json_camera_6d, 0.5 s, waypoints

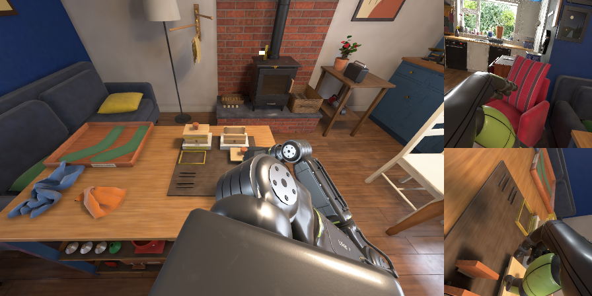R 120 76 648, 6 32 94, -99 -9 9, 16, tips 16 25 125, 15 69 126, 6 43 74, -10 40 66, -21 39 60. L -515 321 104, -54 -2 84, 84 1 54, 96, tips 15 12 123, 21 -106 124, 4 -106 125, -13 -107 122, -28 -104 102. Base. Head -71 43. Camera 643, 0 -73 -68
{"right": {"position": [0.120, 0.076, 0.648], "rotation": [-0.119, 0.941, -0.315, -0.991, -0.094, 0.092], "gripper": 0.016, "thumb": [0.016, 0.025, 0.125], "index": [0.015, 0.069, 0.126], "middle": [0.006, 0.043, 0.074], "ring": [-0.010, 0.040, 0.066], "little": [-0.021, 0.039, 0.060]}, "left": {"position": [-0.515, 0.321, 0.104], "rotation": [0.017, -1.000, -0.014, 0.841, 0.007, 0.541], "gripper": 0.096, "thumb": [0.015, 0.012, 0.123], "index": [0.021, -0.106, 0.124], "middle": [0.004, -0.106, 0.125], "ring": [-0.013, -0.107, 0.122], "little": [-0.028, -0.104, 0.102]}, "base": [0.000, 0.000, 0.000], "head": [-1.245, 0.753]}

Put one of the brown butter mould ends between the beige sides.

{"right": {"position": [0.121, 0.088, 0.650], "rotation": [-0.059, 0.958, -0.282, -0.998, -0.048, 0.046], "gripper": 0.016, "thumb": [0.015, 0.024, 0.125], "index": [0.015, 0.068, 0.126], "middle": [0.006, 0.043, 0.074], "ring": [-0.010, 0.040, 0.065], "little": [-0.022, 0.039, 0.059]}, "left": {"position": [-0.515, 0.320, 0.104], "rotation": [0.017, -1.000, -0.014, 0.842, 0.006, 0.540], "gripper": 0.096, "thumb": [0.015, 0.012, 0.123], "index": [0.021, -0.106, 0.124], "middle": [0.004, -0.106, 0.125], "ring": [-0.013, -0.107, 0.122], "little": [-0.028, -0.104, 0.102]}, "base": [0.000, 0.000, 0.001], "head": [-1.245, 0.753]}
